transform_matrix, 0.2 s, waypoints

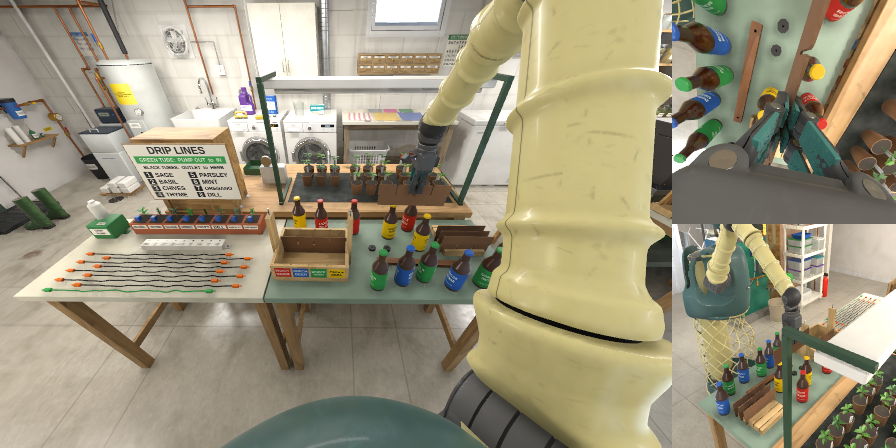R 668 -643 1087, 1 2 -100, 89 -45 0, 2. Base. Camera 129 -46 1514, 70 -34 -62, -44 -90 0
matrix: 0.453 0.891 0.014 0.668 0.891 -0.453 0.022 -0.643 0.026 0.003 -1.000 1.087; gripper: 0.002
base: 0.000 0.000 0.000

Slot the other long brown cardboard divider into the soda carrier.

matrix: 0.460 0.888 0.005 0.678 0.888 -0.460 -0.006 -0.589 -0.003 0.007 -1.000 1.110; gripper: 0.000
